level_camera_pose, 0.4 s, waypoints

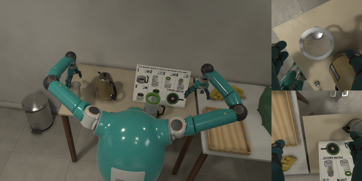R 484 1133 1055, 0 100 0, -99 0 10, 126, tips 0 -75 146, 12 74 147, -12 74 147. L -365 1291 1294, 0 100 0, 51 0 86, 118, tips 0 68 146, 12 -67 146, -12 -67 147. Base. Camera 1469, 5 72 69, 100 -7 0
R621783514500600500401500510126t500500500i500500500m500500500 L409823574500600500551500586118t500500500i500500500m500500500 B500500500

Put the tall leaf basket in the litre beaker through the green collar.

L409833573500600500551500586118
